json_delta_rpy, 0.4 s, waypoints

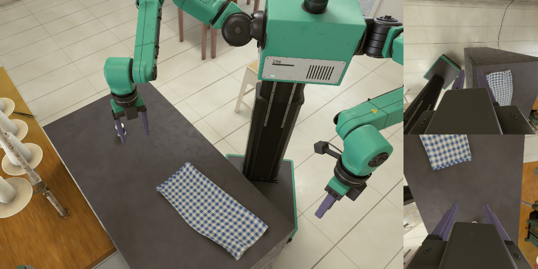R 320 -478 114, 9 3 -100, 52 -86 3, 60. L 509 49 135, 11 -9 -99, 75 -65 14, 29. Camera 888 -207 872, -61 -7 -79, -12 99 0

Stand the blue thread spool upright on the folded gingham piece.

{"right": {"position": {"x": -82.7, "y": -82.5, "z": -29.7}, "rotation": {"roll": -1.2, "pitch": 5.2, "yaw": -6.3}}, "left": {"position": {"x": 0.0, "y": 0.1, "z": 0.1}}}
